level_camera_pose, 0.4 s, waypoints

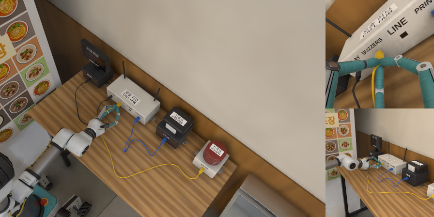R -106 1290 749, 45 30 84, 12 91 -39, 2, tips 0 -7 200, 6 3 200, -7 3 197. Base. Camera 1335, 9 86 51, 99 -10 0
R473822437545530584512591461002t500500500i500500500m500500500 B500500500

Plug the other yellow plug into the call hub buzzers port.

R474822437546529584512592462000t500503499i499500500m504495500
